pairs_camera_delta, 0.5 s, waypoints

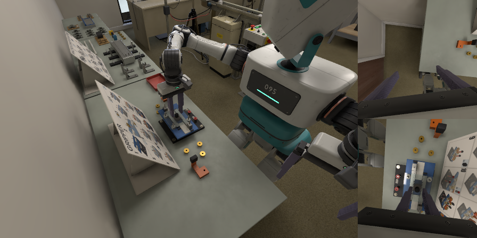R -11 -33 775, 5 68 73, -86 39 -31, 34. L 325 180 418, 5 68 73, -70 -50 51, 128. Base. Camera 651, -5 -68 -73

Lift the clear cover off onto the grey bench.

R: position x=+1 y=+11 z=+13 rotation rx=-0.2 ry=+0.1 rz=+0.0 | L: position x=+0 y=+0 z=+0 | base forward=+0 left=+0 turn_left=+0.0
